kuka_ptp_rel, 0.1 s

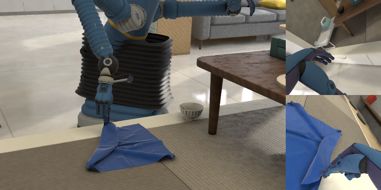R joints 51 126 -76 103 66 -29 98, 312 -991 70, -1 4 -100, 16 -99 -4, 0, tips 16 31 144, 15 45 143, 6 36 76, -9 34 61. L joints 121 22 -58 114 63 -116 76, 703 -27 427, 0 0 -100, -100 0 0, 116, tips 15 27 139, 23 -111 142, 6 -111 142, -10 -112 137. Torso joints 10. Camera 992 -2520 749, -31 90 -32, 94 33 2

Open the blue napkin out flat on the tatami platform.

R: PTP_REL {A1 0.01, A2 0.12, A3 -0.09, A4 -0.01, A5 0.18, A6 0.12, A7 -0.19}
